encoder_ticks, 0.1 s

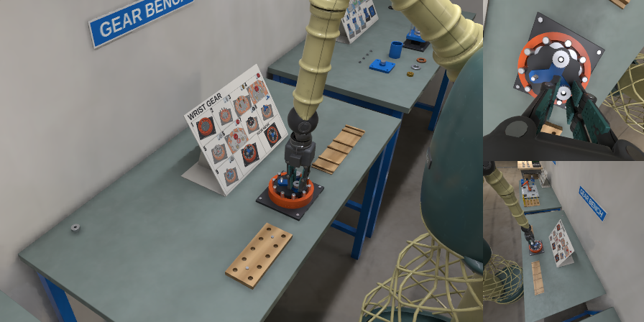R joints 138 -9 10 131 0 -7 115, 528 -112 86, 0 0 -100, -98 20 0, 22. Torso joints 737. Base. Camera 455 971 1019, 18 -76 -62, -98 -22 -1
3616,1946,2162,3534,2044,1973,3360,22,737,0,0,2048

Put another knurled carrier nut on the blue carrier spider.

3617,1937,2156,3534,2142,1973,3446,12,737,0,0,2048
